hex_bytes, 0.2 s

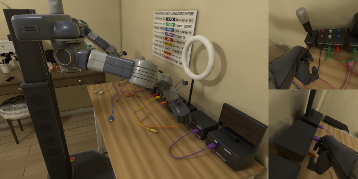R 271 524 712, 26 96 10, 36 0 -93, 12, tips 17 28 106, 17 66 108, 7 44 74, -10 40 66, -22 39 60. L -61 466 1281, 19 95 -25, -54 -11 -83, 9, tips 17 -29 107, 18 -64 108, 6 -44 74, -10 -40 66, -21 -39 59. Base. Camera 567, 0 43 91, 100 0 0

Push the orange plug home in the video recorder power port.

7CF80287F800800800E0D800800800800800800800800800800800800800800800800800800800800800E7F800800800800800800800800800800800800800800800800800800
